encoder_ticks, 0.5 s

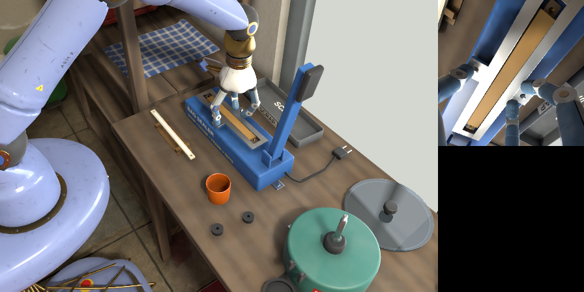R joints 7 41 9 88 -6 52 1, 581 -4 886, 0 1 -100, 100 5 0, 52, tips 0 -60 146, 17 13 146, -17 12 146. Torso joints 519. Base. Camera 112 -604 1562, 39 56 -73, 82 -57 0
2128,2513,2150,3051,1975,2637,2062,52,0,-60,146,17,13,146,-17,12,146,519,0,0,2048

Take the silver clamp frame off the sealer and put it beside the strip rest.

2130,2457,2155,3076,1981,2668,2062,37,0,-31,144,-6,-4,131,6,-3,131,519,0,0,2048
